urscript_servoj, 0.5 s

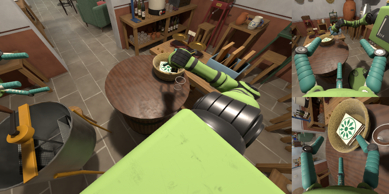R joints -18 63 21 133 21 -91 -83, 425 -503 204, 55 -57 -62, -84 -38 -39, 90. L joints 54 33 -23 90 -48 88 -27, 448 78 403, -29 -95 -10, -88 22 42, 102. Torso joints 831. Camera 106 -43 597, 44 -34 -83, -61 -79 0
servoj([-0.3145, 1.0925, 0.3740, 2.3176, 0.3731, -1.5881, -1.4445]) # right
rq_move(31) # right
servoj([0.9385, 0.5782, -0.3944, 1.5679, -0.8400, 1.5294, -0.4629]) # left
rq_move(0) # left
set_torso([0.831])

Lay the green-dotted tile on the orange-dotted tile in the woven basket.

halt
